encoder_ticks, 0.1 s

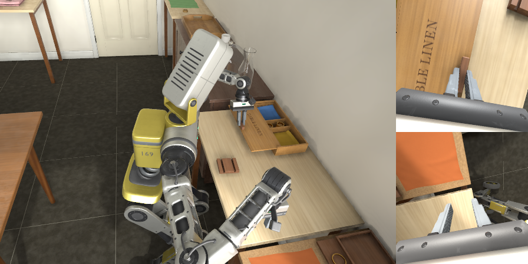R joints 99 78 -73 122 106 -111 -58, 323 -329 171, 0 0 -100, -97 -25 0, 40. L joints 76 92 -75 124 105 -76 -45, 335 315 63, 9 -33 -94, -97 -25 -1, 14. Torso joints 278. Base. Camera 101 -802 936, 1 76 -65, 100 4 6
3178,2939,1220,3434,3256,781,1392,40,2916,3090,1195,3457,3238,1179,1537,14,278,0,0,2048

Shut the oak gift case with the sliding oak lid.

3178,2937,1219,3433,3256,781,1392,40,2915,3047,1204,3400,3234,1165,1534,0,278,0,0,2048
